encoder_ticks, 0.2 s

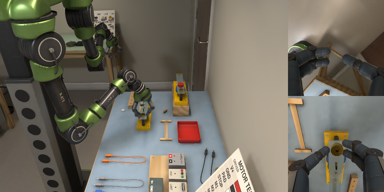R joints -50 -1 118 -24 -86 -142, 376 66 99, -3 2 -100, -99 -13 2, 25, tips 0 -22 145, 12 21 147, -12 20 147. L joints 95 22 94 35 -95 127, 100 759 142, 0 0 -100, 85 53 0, 22, tips 0 20 130, 12 -19 130, -12 -19 131. Torso joints 596. Base. Camera 499 -1005 851, -9 85 -51, 100 7 -5
1485,2040,3386,1776,1072,429,25,0,-22,145,12,21,147,-12,20,147,3125,2304,3120,2447,970,3495,22,0,20,130,12,-19,130,-12,-19,131,596,0,0,2048

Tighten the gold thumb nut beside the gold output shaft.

1484,2040,3386,1775,1071,429,16,0,-17,145,12,15,147,-12,15,147,3125,2304,3120,2447,970,3495,22,0,20,130,12,-19,130,-12,-19,131,596,0,0,2048
